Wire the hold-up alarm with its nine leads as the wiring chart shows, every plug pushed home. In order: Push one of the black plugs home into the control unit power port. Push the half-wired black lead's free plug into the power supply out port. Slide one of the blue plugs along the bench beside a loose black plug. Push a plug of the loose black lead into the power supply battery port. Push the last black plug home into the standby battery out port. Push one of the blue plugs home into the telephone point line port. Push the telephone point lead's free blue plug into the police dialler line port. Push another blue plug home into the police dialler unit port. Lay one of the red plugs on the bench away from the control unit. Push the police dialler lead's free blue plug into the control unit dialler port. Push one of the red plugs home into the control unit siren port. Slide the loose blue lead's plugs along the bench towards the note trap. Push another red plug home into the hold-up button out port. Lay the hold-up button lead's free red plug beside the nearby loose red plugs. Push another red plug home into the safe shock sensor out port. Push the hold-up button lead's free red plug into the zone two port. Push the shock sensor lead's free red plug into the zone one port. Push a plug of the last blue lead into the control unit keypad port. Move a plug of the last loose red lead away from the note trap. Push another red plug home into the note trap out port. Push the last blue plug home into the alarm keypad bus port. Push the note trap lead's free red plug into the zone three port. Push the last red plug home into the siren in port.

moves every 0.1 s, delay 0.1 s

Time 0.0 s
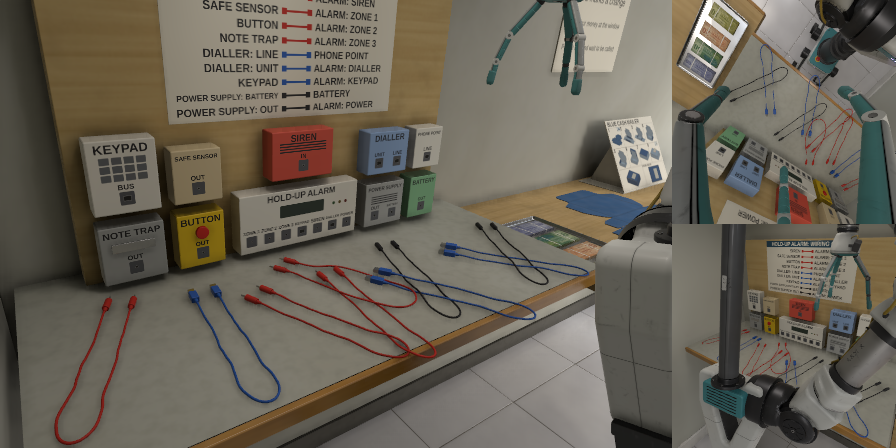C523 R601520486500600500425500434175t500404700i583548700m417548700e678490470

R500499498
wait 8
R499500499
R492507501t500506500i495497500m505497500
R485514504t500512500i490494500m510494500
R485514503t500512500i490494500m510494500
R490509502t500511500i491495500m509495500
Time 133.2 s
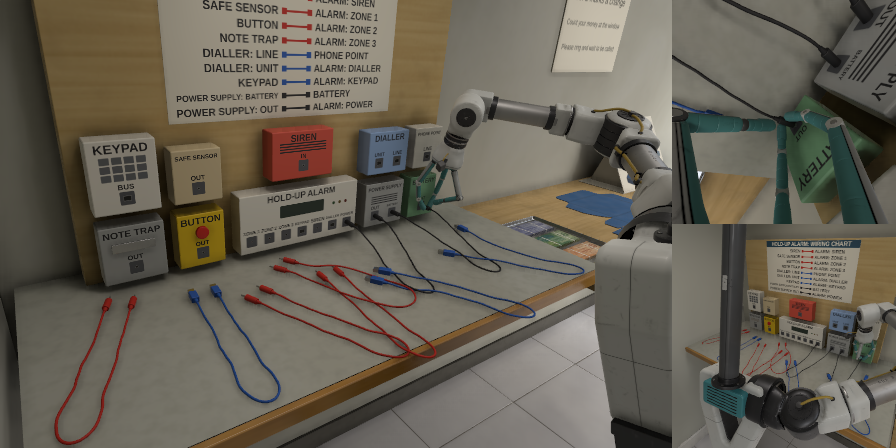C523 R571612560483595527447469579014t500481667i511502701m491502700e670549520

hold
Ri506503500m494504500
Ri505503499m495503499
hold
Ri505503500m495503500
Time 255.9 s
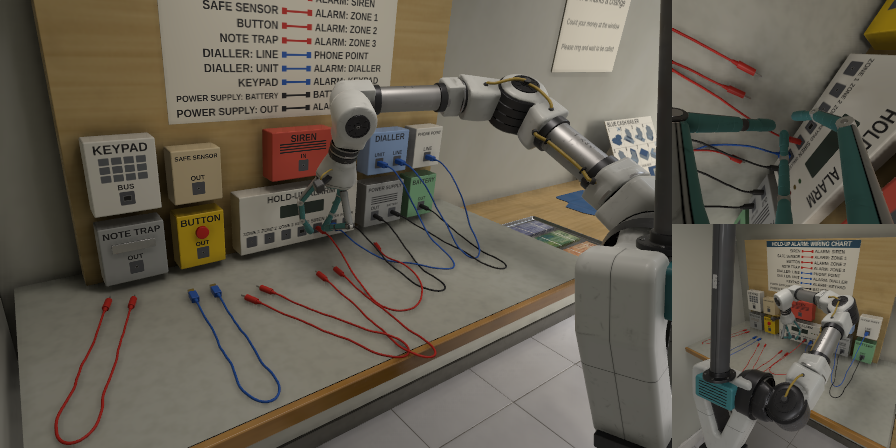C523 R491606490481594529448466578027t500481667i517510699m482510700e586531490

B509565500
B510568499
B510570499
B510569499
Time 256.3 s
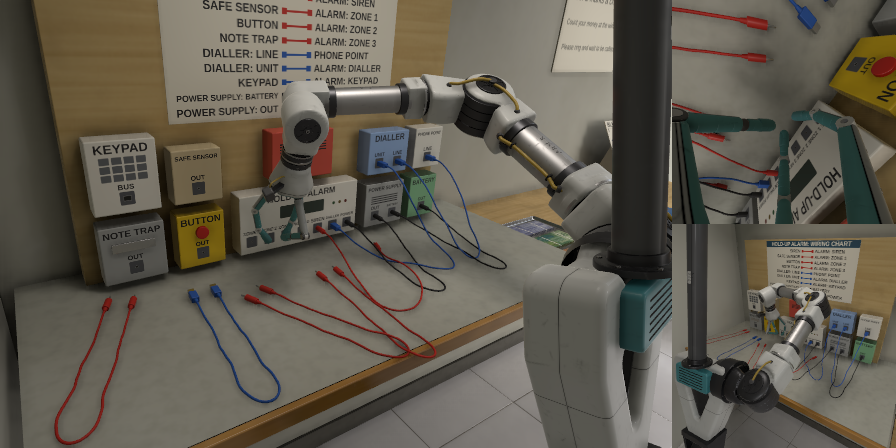C523 R468606475481594529448466578027t500481667i517510699m482510700e564531475

B509567500
B509563500
B508557500
B507549499
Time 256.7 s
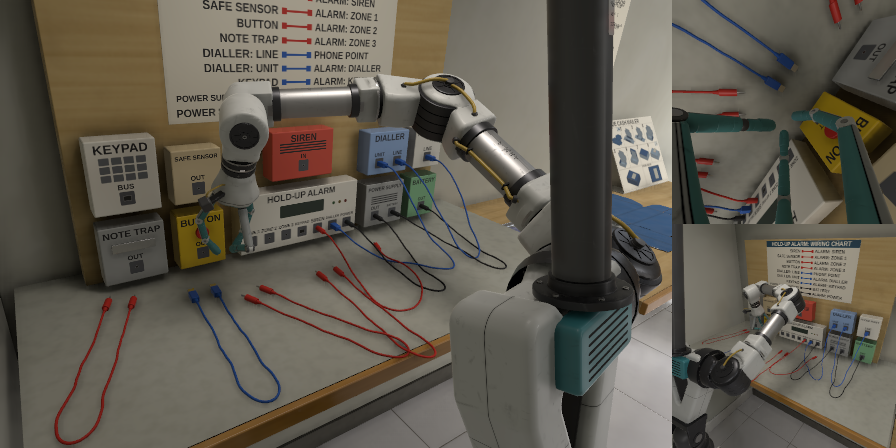C523 R445606459482594529448466578027t500481667i517510699m482510700e543531461

B506540500
B505531500
B503520500
B501510500
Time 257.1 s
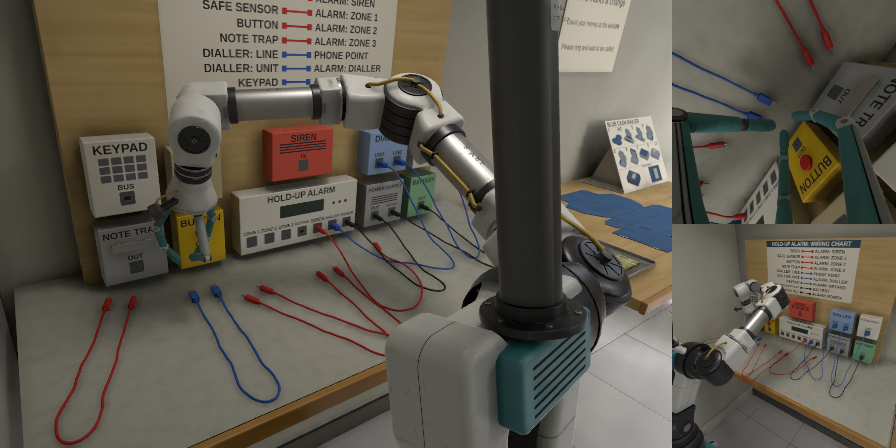C523 R431606451482594529448466578027t500481667i517510699m482510700e532531454

hold
hold
hold
hold
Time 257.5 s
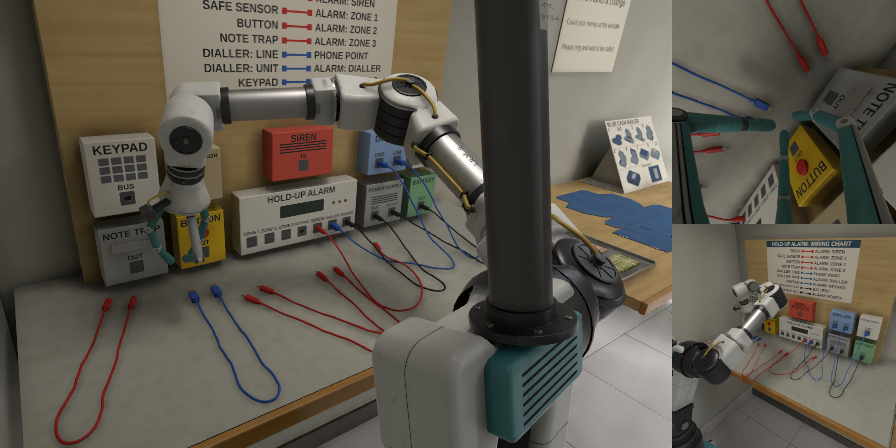C523 R431606451481594529448466578027t500481667i517510699m482510700e531531453

hold
R514500499
R529501499500501500500
R543500500
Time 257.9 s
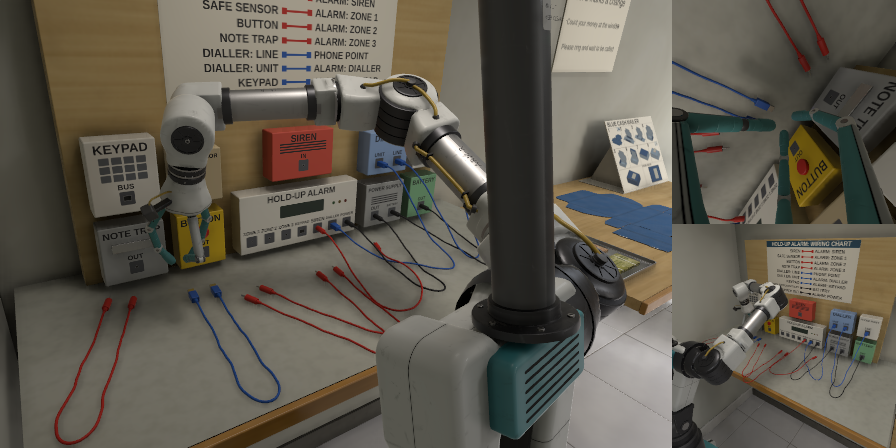C523 R433606451482594529448466578027t500481667i517510699m482510700e534530454

R547499500500502500500
R542500500
R534500500500502499500
R522500500
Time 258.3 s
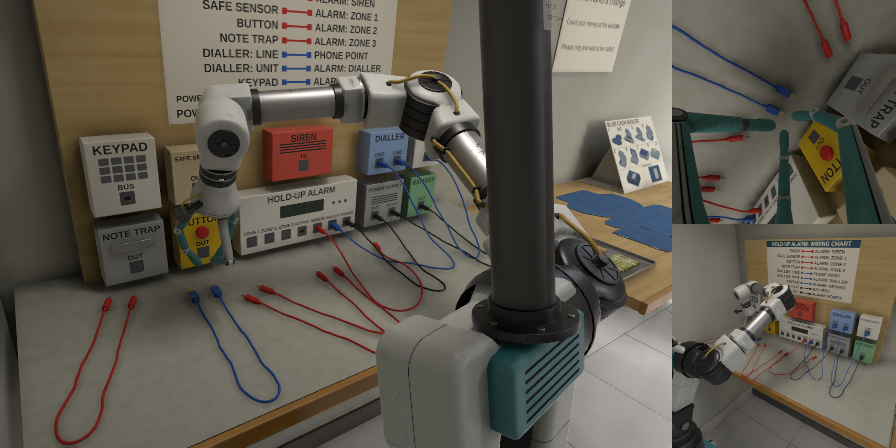C523 R447607451481594529450465579027t500481667i517510699m482510700e545529459

hold
R504499499
hold
hold
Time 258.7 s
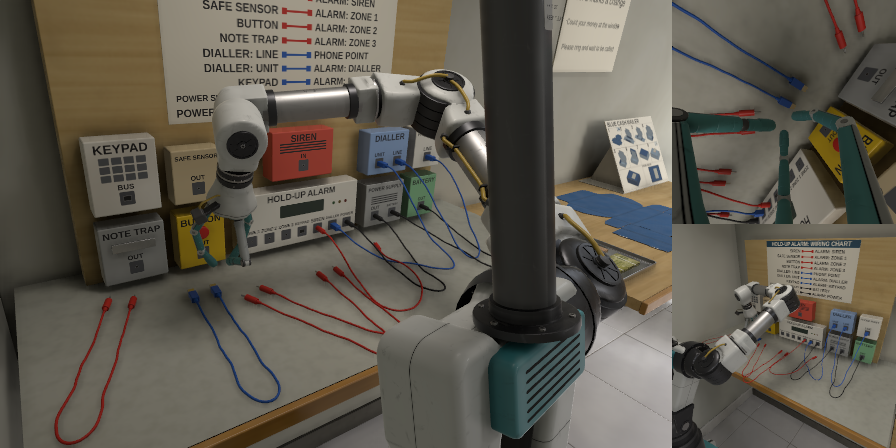C523 R451607451482594529450466580027t500481667i517510699m482510700e548528460

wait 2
R494511497500501500500
R489524496500502500500
R486535496500503500500e480514499
R488538497
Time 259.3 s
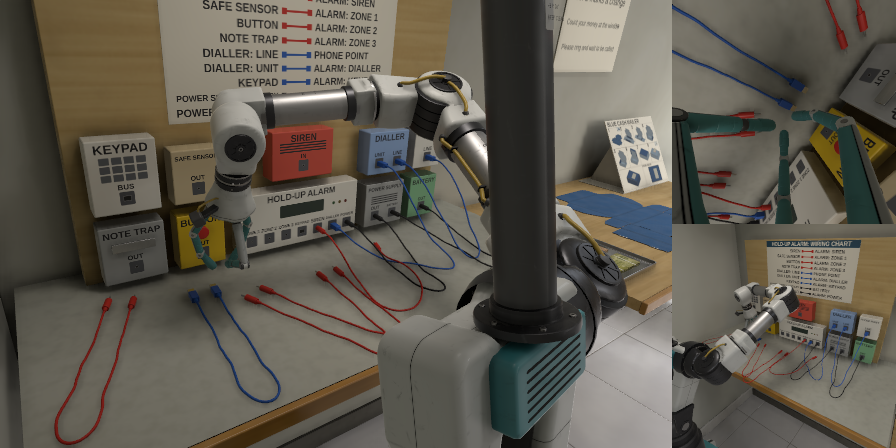C523 R449611451483594529451466580027t500481667i517510699m482510700e544531459

R493532498
R496524498
R498514498
R500507498
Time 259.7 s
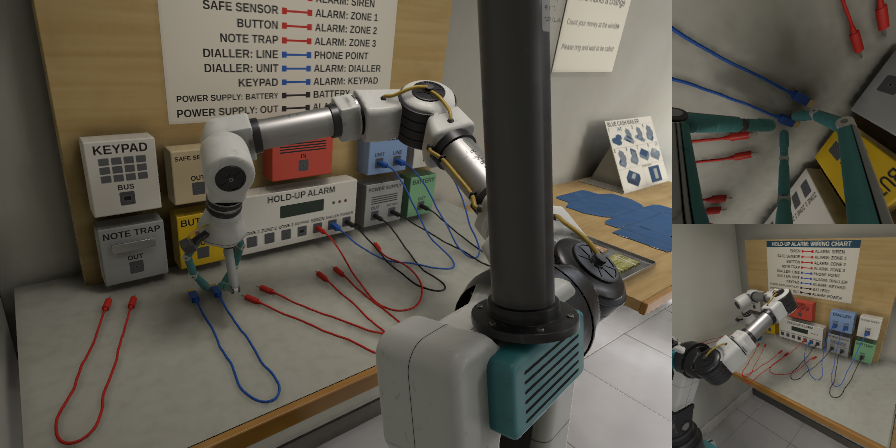C523 R447621450483594530453466581027t500481667i517510699m482510700e540534460

hold
hold
hold
hold
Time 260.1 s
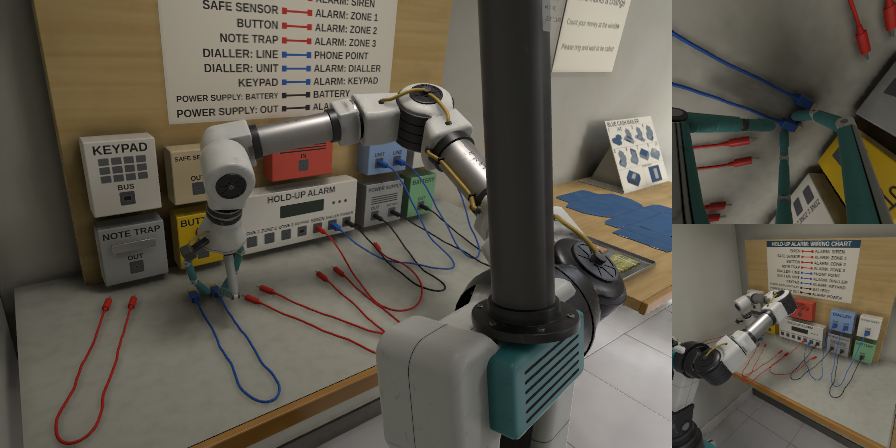C523 R447623450483594530453466581027t500481667i517510699m482510700e540534460

hold
hold
R500498500
hold
hold
R500499499
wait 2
Ri495497501m506496501
hold
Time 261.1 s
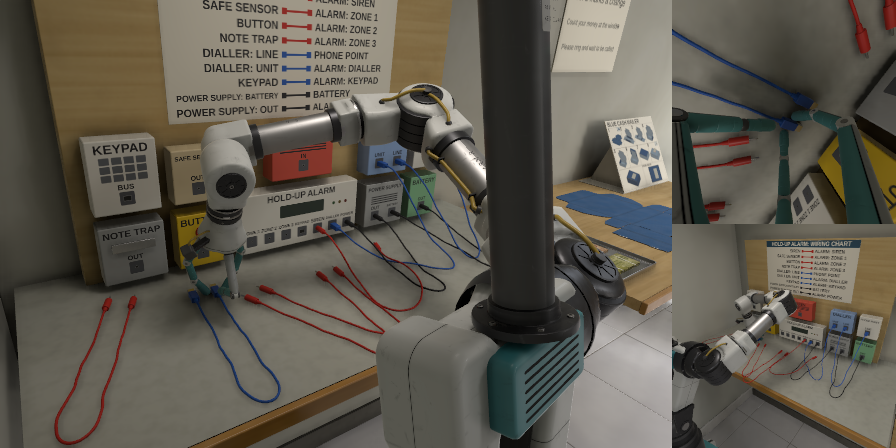C523 R447623451483594530453466581025t500481667i516510700m484510700e541535460

Ri494496500m507496500
Ri494496499m508495498
Ri492495498m510494497
Ri492496499m510494497
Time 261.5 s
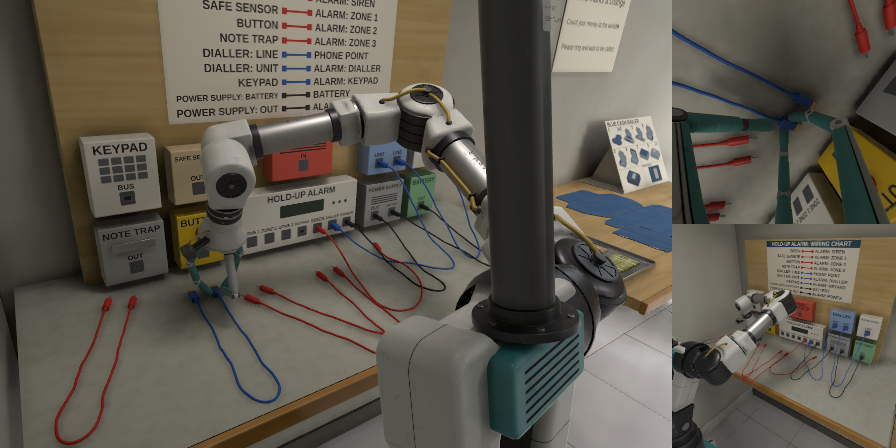C523 R447623451483594530453466581018t500481667i512506700m488506701e541534460

Ri491497498m511495496
Ri489498498m512496496
Ri487499496m514498496
Ri486499496m514500496
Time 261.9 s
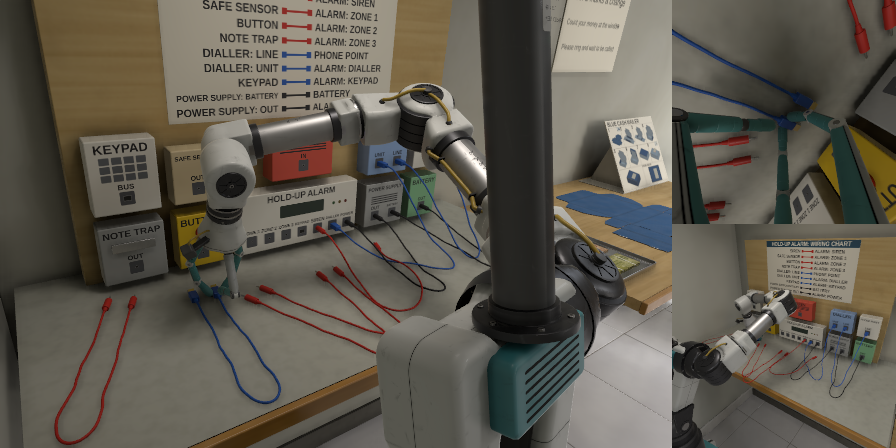C523 R447622451483594530453466581017t500481667i512505701m489504700e541534460

Rm515501496
hold
hold
R492495490500498500500
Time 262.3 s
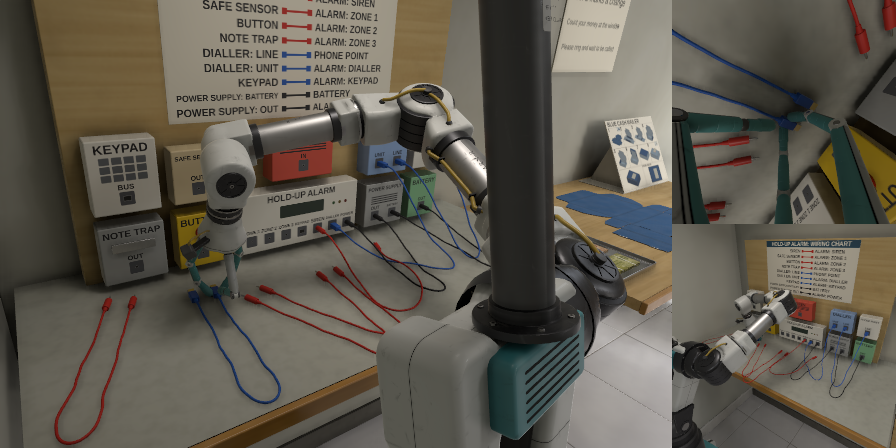C523 R447623450483594530453466581017t500481667i512506701m489505700e541534460

R483490480500495500500
R472489468500492500500
R467492461501490500500
R468497461501488500500e471501483
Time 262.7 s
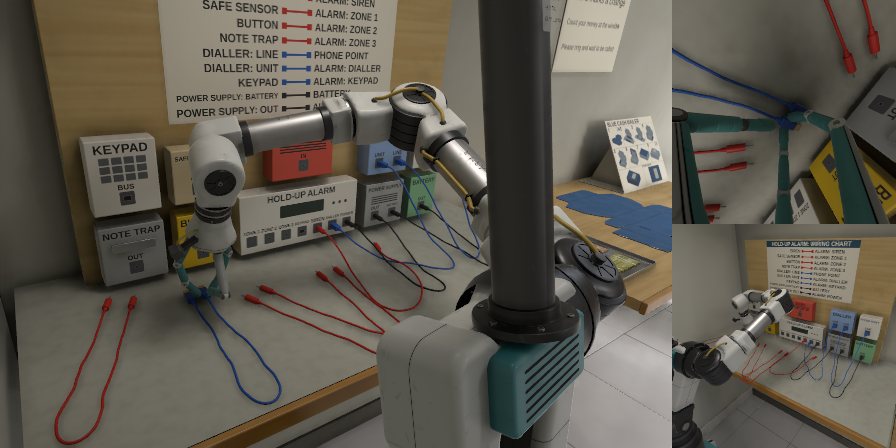C523 R439620443481594528447466578017t500481667i512506701m489506701e534534456

R472501466500488500500
R481505477500490500500
R489507487
R495507493500496501500
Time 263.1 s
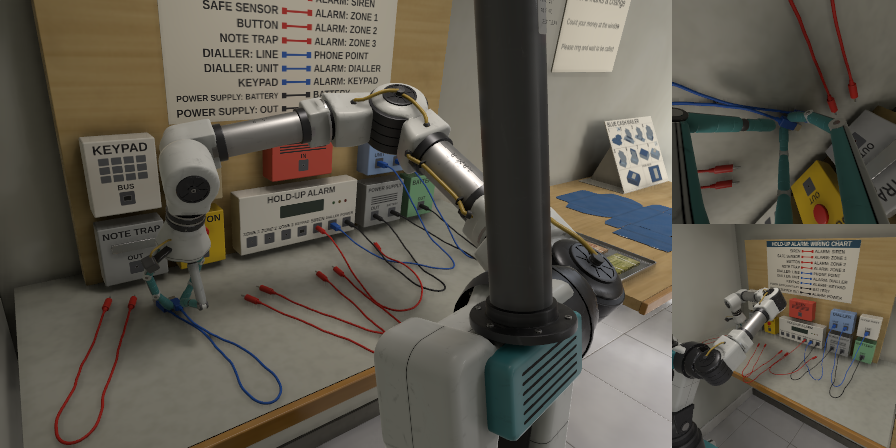C523 R432621435478594526439466571017t500481667i511506701m489506701e527535453

hold
R499504498500499500500
Ri489498497m517498495
hold
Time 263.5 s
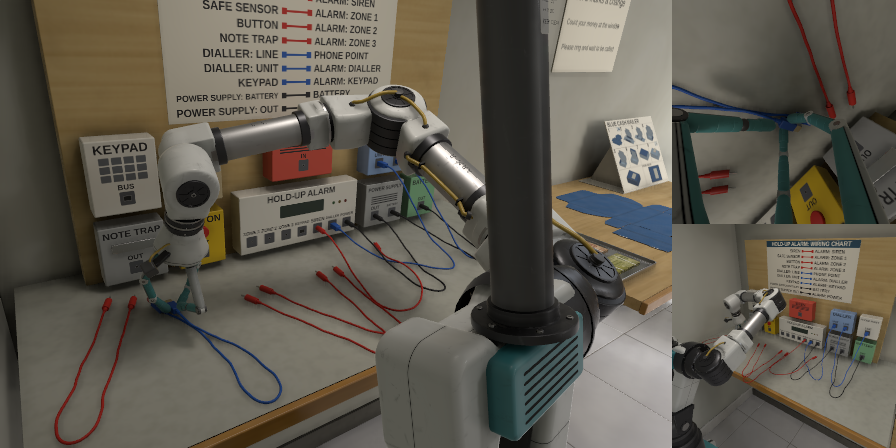C523 R431622434477594526438465570017t500481667i510507700m487507701e527535453

Ri494499499
Ri506503500m494504500
Ri504503499m495503499
Ri504503499
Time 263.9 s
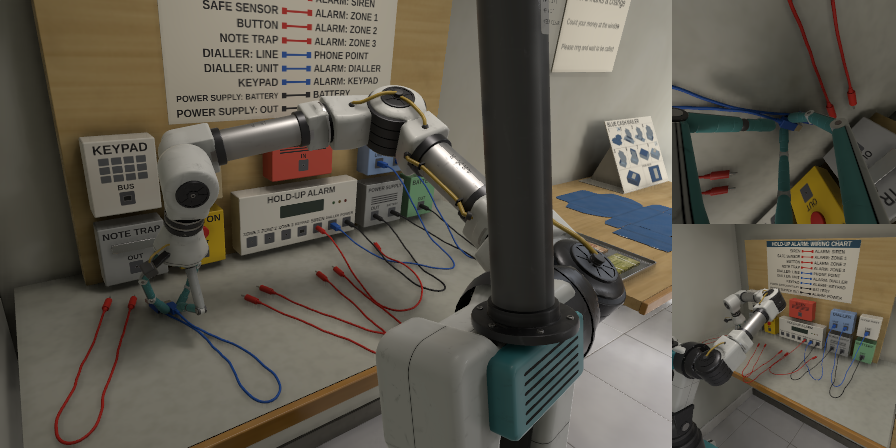C523 R431622434477594526438466570021t500481667i511508699m484509701e526536453

Ri506504500m495502500
Ri509505502m498501501
Ri512506503
hold
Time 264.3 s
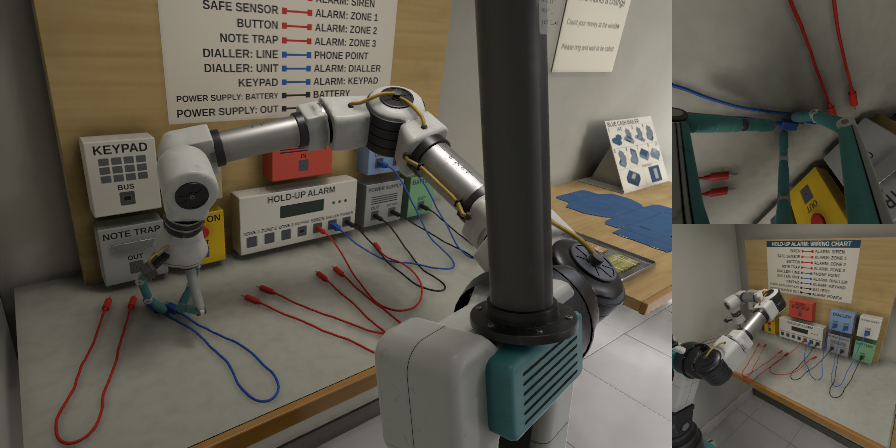C523 R431623434477594526438466570030t500481667i518512699m480511701e526536453

Ri507502502
Ri501498502
Ri496494501
Ri495494500
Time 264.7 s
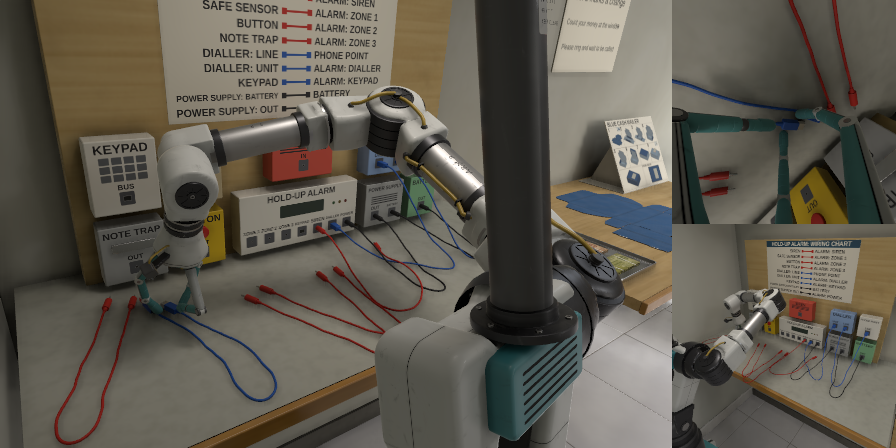C523 R431622434477594526438466570032t500481667i522514702m481510701e526536453

Ri492492498
Ri491493497
R501500499i494496497
Ri499500498
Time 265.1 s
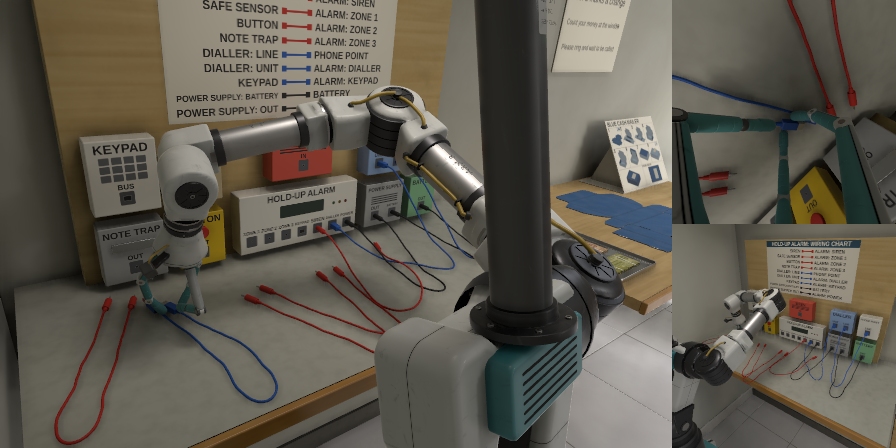C523 R431622434477594526438466570025t500481667i514508699m481510701e526536453

Ri504503499
Ri507505501
Ri509507502
hold
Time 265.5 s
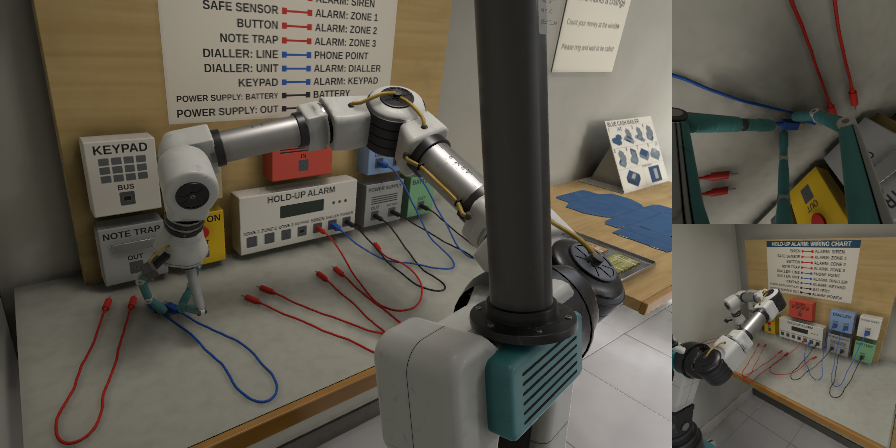C523 R431623434478594526438466570030t500481667i519513699m481510701e526536453

Ri504503502
Ri499498501
Ri497496500m500500499
Ri496496499
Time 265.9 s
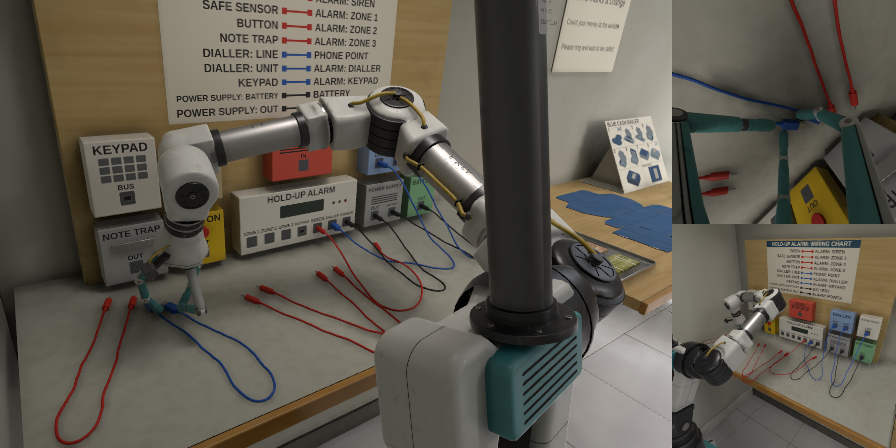C523 R431622434477594526438466570031t500481667i521514701m481510701e526536453

hold
hold
Ri500499500
Rm500501499
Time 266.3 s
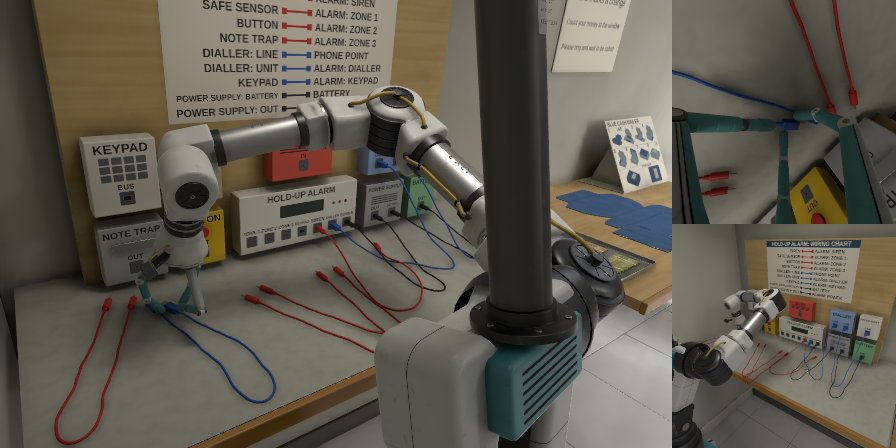C523 R431622434477594526438466570030t500481667i519512700m481510700e526536453

R500496499
R502485498500498500500
R506472498500496500500
R516459501500493500500
R527455506500490500500
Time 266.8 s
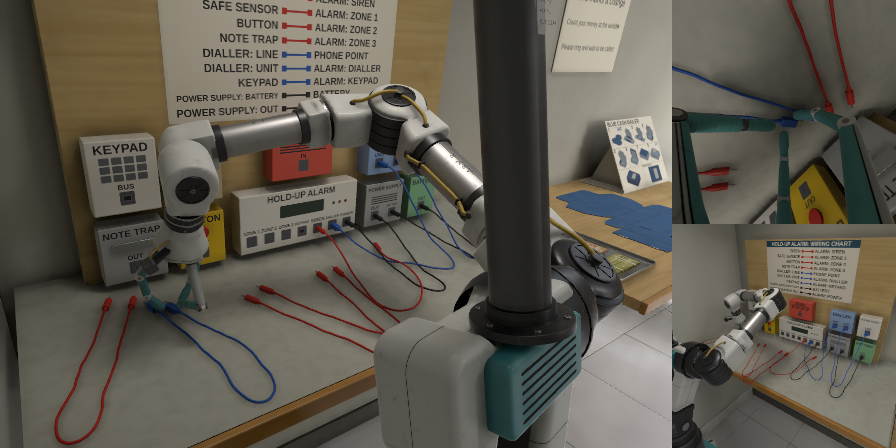C523 R432618434477594525436466569030t500481667i519512700m481511699e530533453

R543465514500488500500e553488523
R555479521500487500500
R561491526500486500500
R561498526500486499500
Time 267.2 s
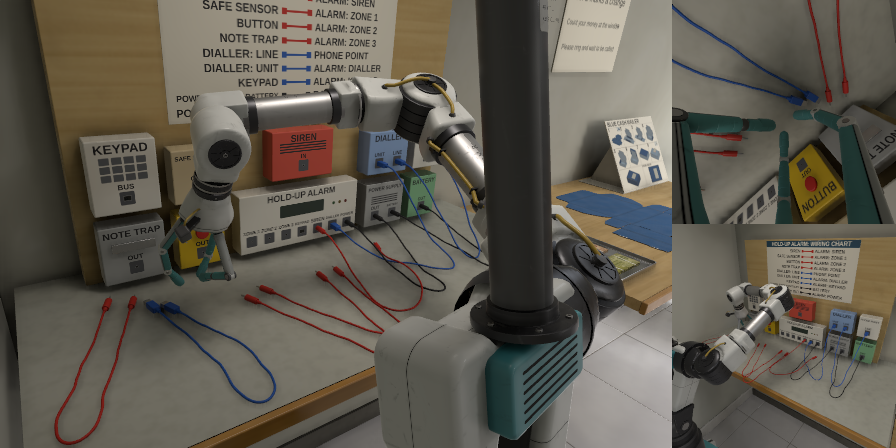C523 R445607438473594522428465560030t500481667i519512700m481511699e549530461

R555500524500487499500
R547499520500488499500
R537498515500490499500e546512512
R528499511500492499500
